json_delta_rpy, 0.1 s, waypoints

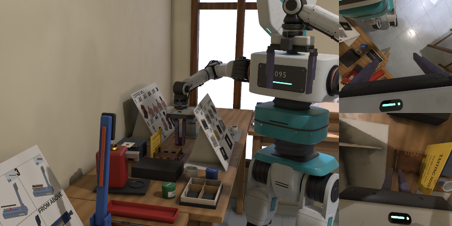R 189 -479 873, -1 0 -100, 50 -87 0, 18. L 345 142 1232, 0 0 -100, 0 100 0, 128. Base. Camera 1550 780 1457, -69 -68 -23, -70 71 1

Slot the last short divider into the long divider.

{"right": {"position": {"x": 0.7, "y": 0.0, "z": -2.0}, "rotation": {"roll": 0.0, "pitch": -0.2, "yaw": 0.0}}, "left": {"position": {"x": 0.2, "y": 0.1, "z": -0.7}}, "base": {"forward": -0.7, "left": 0.0, "turn_left": 0.0}}
